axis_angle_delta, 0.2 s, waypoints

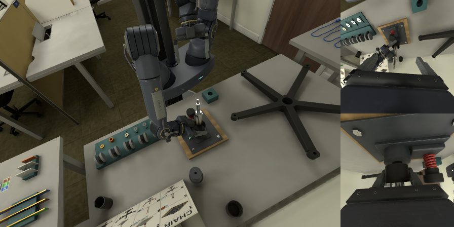R 447 -181 769, 16 77 -61, -98 21 0, 59. L 282 -69 1014, 43 -29 -85, 55 83 0, 110. Base. Camera 737 -421 1426, -56 22 -80, 57 80 -18

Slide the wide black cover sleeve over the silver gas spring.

right position: -0.2 0.2 -0.7; gripper: 5.6
left position: 0.0 0.0 0.0; rotation: 0.83 0.07 0.55 0.3; gripper: 10.9
base: 0.0 0.0 0.0
